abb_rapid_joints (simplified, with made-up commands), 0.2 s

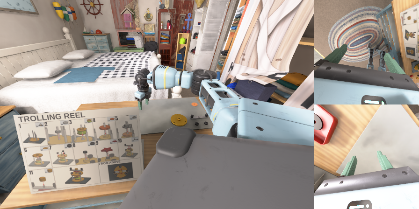R joints 113 66 -90 81 -92 82 14, 544 -500 78, 8 0 -100, 0 -100 0, 60. L joints 4 137 40 105 133 -86 40, 436 283 338, 0 0 -100, 0 -100 0, 110. Torso joints 406. Base. Head -57 37. Camera 161 -73 506, 43 -67 -60, -84 -54 0
T_ROB_R: MoveAbsJ [112.5,66.5,-89.7,80.6,-92.4,82.1,14.2], v10, fine, tool0;
T_ROB_R: g_MoveTo 60.1;
T_ROB_L: MoveAbsJ [3.8,137.5,40.4,104.9,133.4,-85.8,39.7], v10, fine, tool0;
T_ROB_L: g_MoveTo 110.0;
Set_torso [406.2];
Set_base [0.0,0.0,0.0];
Set_head [-57.2,36.7];

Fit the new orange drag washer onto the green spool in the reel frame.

T_ROB_R: MoveAbsJ [111.7,73.5,-89.0,83.2,-91.7,82.3,9.8], v300, fine, tool0;
Set_base [0.0,-0.1,0.0];
